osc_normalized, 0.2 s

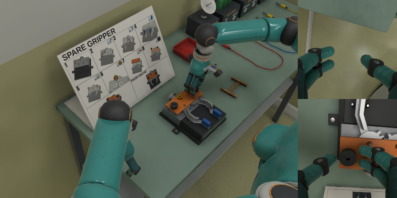R 499 -133 84, 0 0 -100, -13 99 0, 35, tips 0 -26 146, 12 25 147, -12 25 147. L 420 307 139, 0 0 -100, -98 -22 0, 40, tips 0 29 145, 12 -28 147, -12 -28 146. Base. Camera 79 566 915, 45 -48 -75, -71 -71 3

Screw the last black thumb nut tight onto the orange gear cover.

[0.005, -0.002, 0.005, 0.000, 0.001, 0.684, 0.45, 0.000, 0.000, 0.000, 0.000, 0.000, 0.000, 0.000, 0.000, 0.000, 0.000, 0.000, 0.000, 0.000, 0.000, 0.000, 0.36, 0.000, 0.000, 0.000, 0.000, 0.000, 0.000, 0.000, 0.000, 0.000, 0.000, 0.000, 0.000]
